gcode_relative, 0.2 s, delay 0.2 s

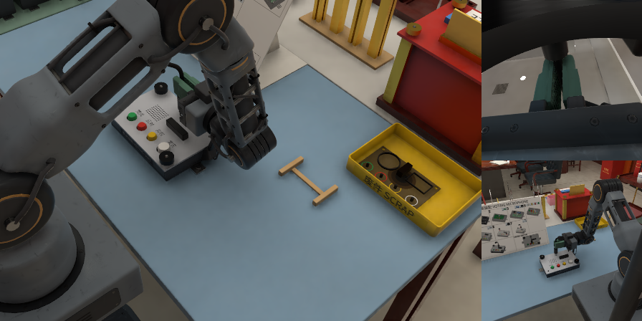R 450 161 113, -1 100 0, -100 -1 -3, 7. Base. Camera 10 -482 787, 45 48 -75, 76 -65 4

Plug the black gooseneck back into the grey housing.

G91 G1 X0.0 Y-0.1 Z-0.4 A0.0 B0.0 C0.0 S0.1
